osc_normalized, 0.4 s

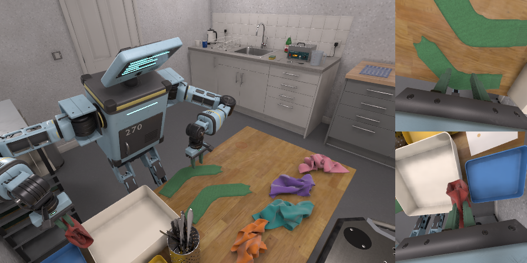R 327 -476 978, 0 14 -99, 1 -99 -14, 10. L 359 137 884, 0 0 -100, 0 -100 0, 45. Base. Camera 1000 -456 1651, -61 58 -54, 71 71 -4

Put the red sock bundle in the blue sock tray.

[0.000, 0.000, 0.000, 0.000, 0.000, 0.000, 0.91, 0.000, 0.000, 0.000, 0.000, 0.000, 0.000, 0.19, 0.000, -0.064, 0.000]
